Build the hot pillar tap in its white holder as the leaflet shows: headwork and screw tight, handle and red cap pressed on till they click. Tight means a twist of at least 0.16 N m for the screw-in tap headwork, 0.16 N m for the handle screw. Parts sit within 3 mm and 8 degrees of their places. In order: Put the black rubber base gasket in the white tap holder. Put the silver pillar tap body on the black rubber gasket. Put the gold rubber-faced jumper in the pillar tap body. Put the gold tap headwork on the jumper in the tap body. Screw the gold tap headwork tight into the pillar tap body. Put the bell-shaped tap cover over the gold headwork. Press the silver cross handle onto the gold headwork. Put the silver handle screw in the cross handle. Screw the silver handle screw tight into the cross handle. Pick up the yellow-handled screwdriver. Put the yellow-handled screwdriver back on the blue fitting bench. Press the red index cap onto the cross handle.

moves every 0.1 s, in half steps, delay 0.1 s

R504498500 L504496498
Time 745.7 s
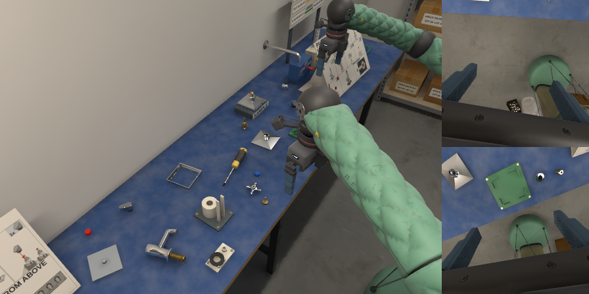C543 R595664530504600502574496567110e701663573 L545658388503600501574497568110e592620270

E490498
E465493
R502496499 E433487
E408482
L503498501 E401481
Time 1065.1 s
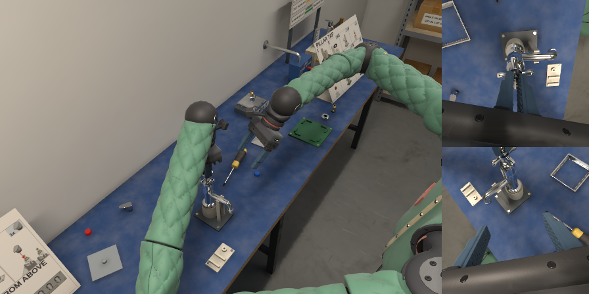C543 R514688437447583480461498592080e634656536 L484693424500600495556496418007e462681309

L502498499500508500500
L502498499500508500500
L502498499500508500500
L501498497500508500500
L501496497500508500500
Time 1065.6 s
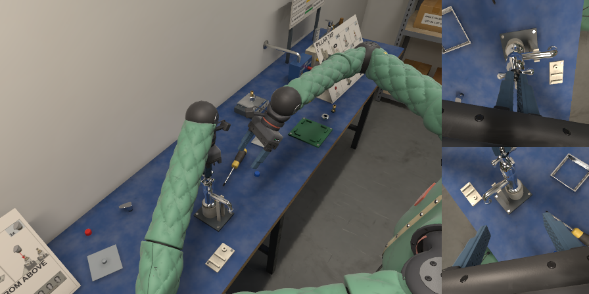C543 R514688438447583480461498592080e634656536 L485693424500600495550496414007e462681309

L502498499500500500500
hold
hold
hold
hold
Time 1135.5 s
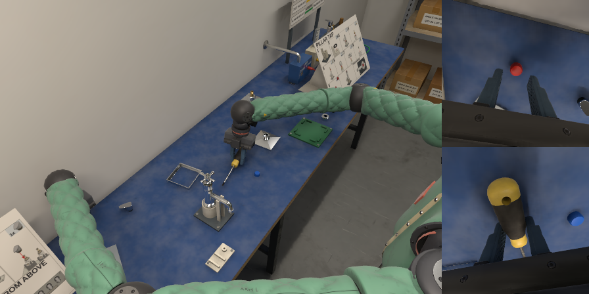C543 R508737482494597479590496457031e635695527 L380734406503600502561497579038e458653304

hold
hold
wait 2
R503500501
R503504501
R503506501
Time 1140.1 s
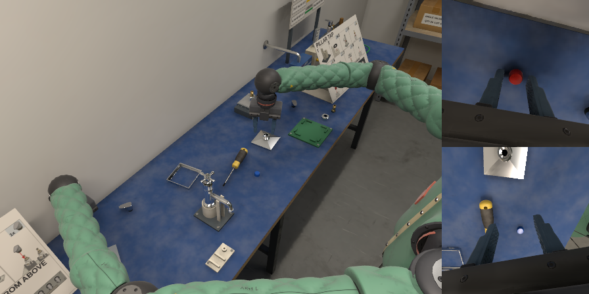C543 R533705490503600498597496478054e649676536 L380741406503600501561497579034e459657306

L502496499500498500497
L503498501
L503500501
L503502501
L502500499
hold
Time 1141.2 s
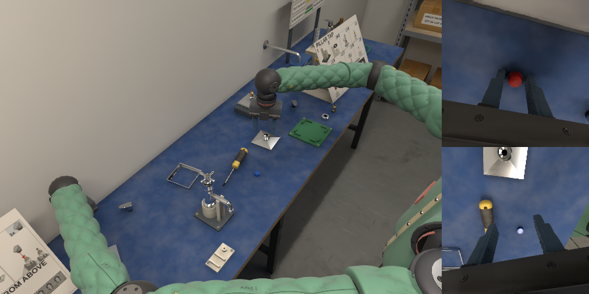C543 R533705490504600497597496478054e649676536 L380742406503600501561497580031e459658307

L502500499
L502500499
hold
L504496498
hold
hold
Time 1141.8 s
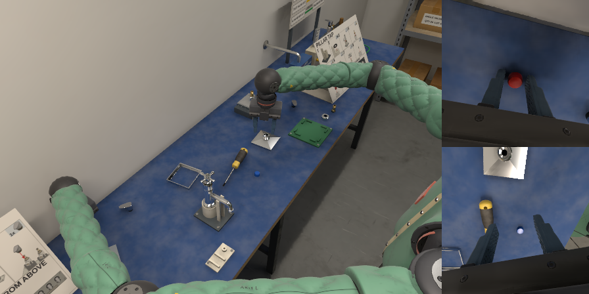C543 R533705490504600497597496478054e649676536 L380743406503600501561497580031e459658307

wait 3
L502494499500500500497
L502494499500500500492
hold
L502494499500500500492
hold
L502496499500500500492
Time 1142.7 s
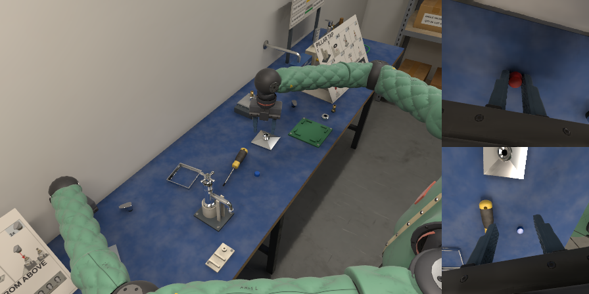C543 R533705490504600497597496478054e649676536 L380742406503600501561497580020e459658307

hold
L504496500
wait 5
L501496497
hold
hold
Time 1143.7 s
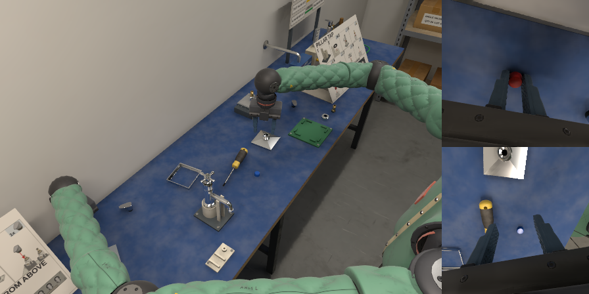C543 R533705490504600497597496478054e649676536 L380742406503600501561497580020e459658307

hold
L509476500
L516452501501502502500
L526432503501504502500
L540424505501506502500
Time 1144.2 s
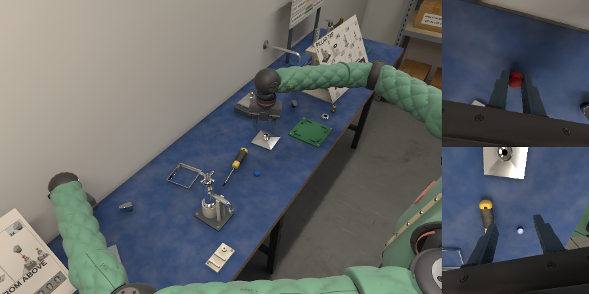C543 R533705490504600497597496478054e649676536 L381738406503600501561497579020e459656305

L555424511500510500500e498468496
L564428513499512498500
L571432516499514498500
L572436516499516498500
L571434514500516500500
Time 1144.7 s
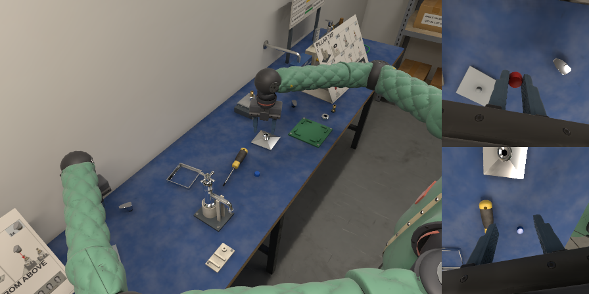C543 R533705490504600497597496478054e649676536 L397718410502600501569498572020e458647297

L572434511500516500500
L572434509500516500500e500478500
L572436511499514498500e501476506
L575434516499514498500e499476512
L573436517499516498500e499482516
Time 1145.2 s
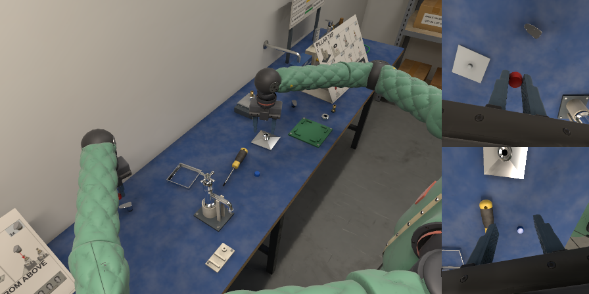C543 R534705490504600497597496478054e649675536 L415702413502600501578498562020e459639291

L575436516499516498500e499478516
L579452510499516498500e500490509
L583456515502518499500e499490512
L591468517500520500500e499490516
L595478520500522500500e498494523
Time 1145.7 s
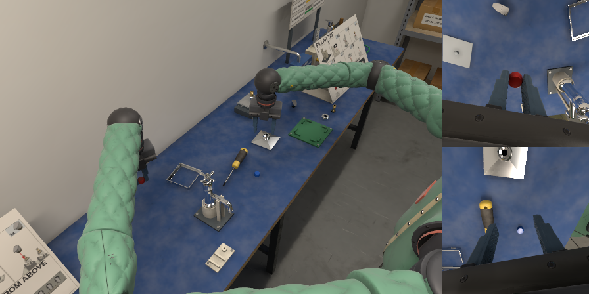C543 R533705490504600497597496478054e649675536 L436689417502600500587498549020e460634290

L596482522499522498500
L597484519499522498500
L597482519500522500500
L594480518500522500500
L597482519499522498500e497490539
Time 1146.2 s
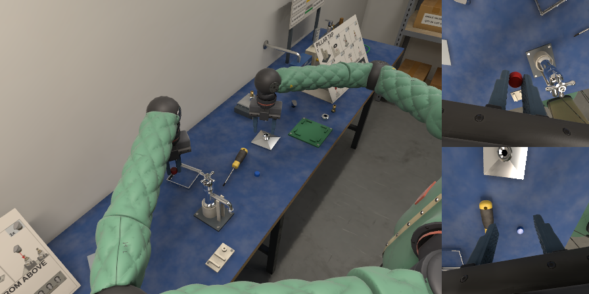C543 R533705490504600497597496478054e648676536 L461684422502600500595498531020e460632293

L593492517499522498500
L585502514502520499500
L563508507502516499500
L538508501500510500500
L520504499
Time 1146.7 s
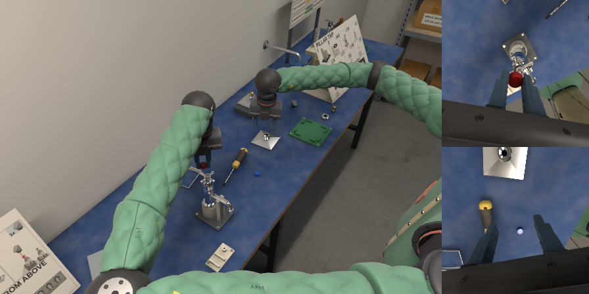C543 R534705490504600497597496478054e648676536 L482684426502600499599498514020e459630299

L508500498
hold
hold
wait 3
L498498496
hold
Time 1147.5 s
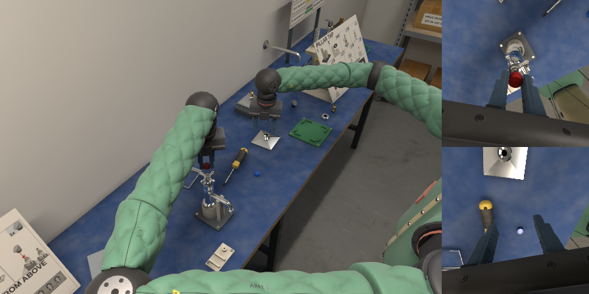C543 R534705490504600497597496478054e648676536 L483685426502600499599498513020e459631300

L501498497
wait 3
L504500498
L504504498
L503506496
hold
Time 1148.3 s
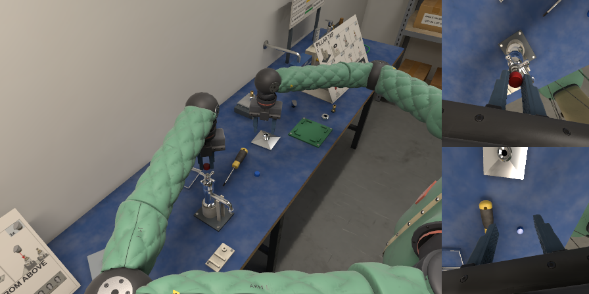C543 R534705490504600497597496478054e648676536 L483686426502600499599498513020e459631300

hold
hold
L501500497
L501506497499500498500
L501510497
L501510497
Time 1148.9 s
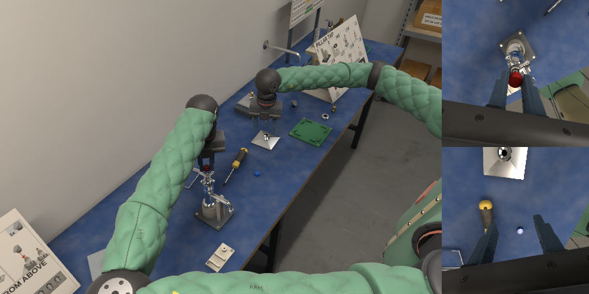C543 R534705490504600497597496478054e648676536 L483687426502600499599498513020e459632299

L503508496
L503508496
L503508496
L503508496
L503508496
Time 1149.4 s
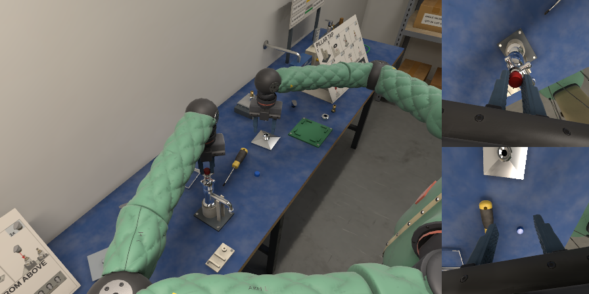C543 R534705490504600497597496478054e648676536 L483690425503600498599497513020e459634299

L501508497
hold
L502502499
L502498499
hold
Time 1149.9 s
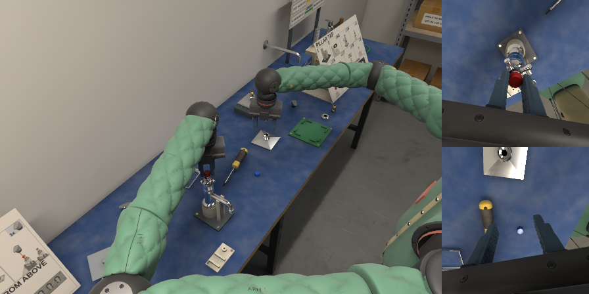C543 R534705490504600497597496478054e648676536 L483692425503600499599497513020e459635299

hold
L501498497
Le499502507
L499498498
hold
L502498499
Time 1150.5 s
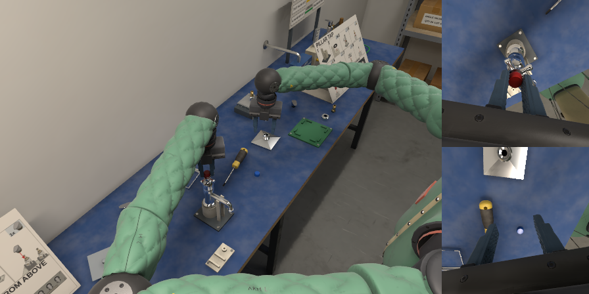C543 R534705490504600497597496478054e648676536 L483693425503600499599497513020e459634299

L502500499
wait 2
L502498499
L502500499
hold
L501500497
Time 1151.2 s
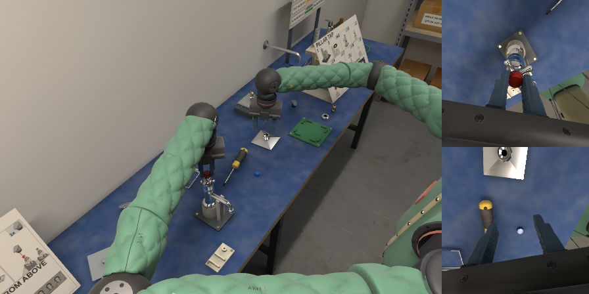C543 R534705490504600497597496478054e648676536 L483693425503600499599497513020e459634299

L502500499
L502500499
L502500499
L501500497
L501500497
L501502497
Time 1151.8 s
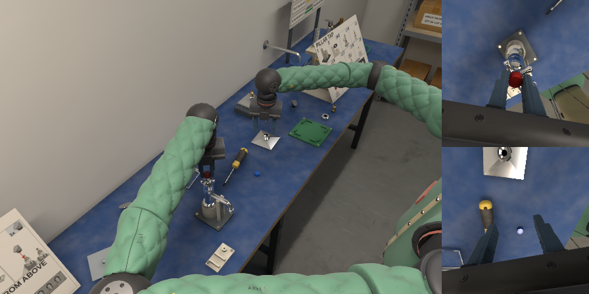C543 R534705490504600497597496478054e648676536 L483694425503600499599497513020e459635299

hold
L501498497
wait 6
L501502497
L501508497
L501512497
L501516497
hold
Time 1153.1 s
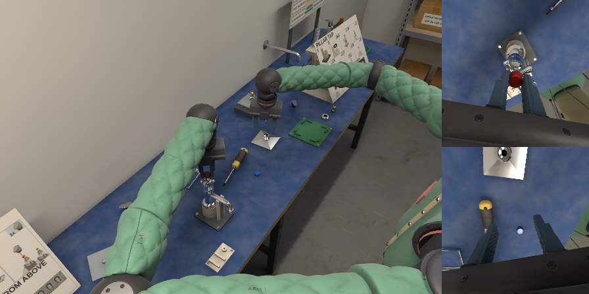C543 R534705490504600497597496478054e648676536 L483694425503600499599497513020e459635299

L501516497499500498500
L501518497
hold
L501520497
L501518497
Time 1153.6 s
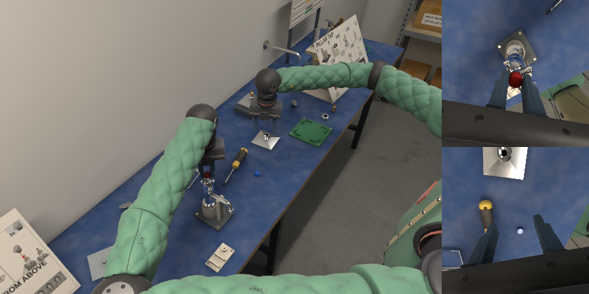C543 R534705490504600497597496478054e648676536 L483694425503600499599497513020e459636299

hold
hold
L501518497
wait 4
L501506497500500500500
L501514497
L501516497
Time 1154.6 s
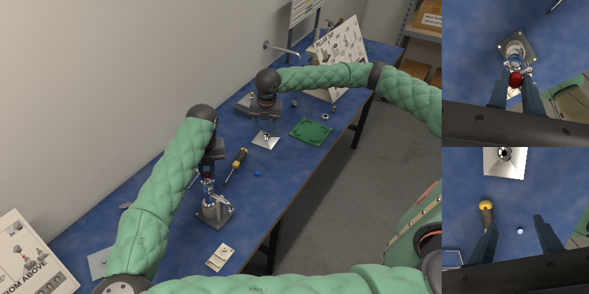C543 R534705490504600497597496478054e648676536 L483694425503600499599497513020e459636300

hold
hold
hold
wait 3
L502514499
L502512499
